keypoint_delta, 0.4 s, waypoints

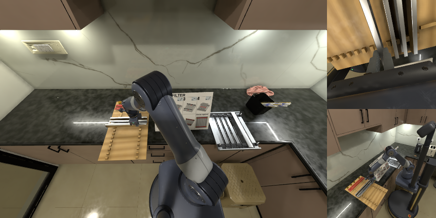R -191 691 409, 0 100 0, -3 0 100, 11. Base. Head 0 52. Camera 786, 0 78 62, 100 0 0

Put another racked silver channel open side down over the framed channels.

R620426436495498490502502467 B500500500 E500500
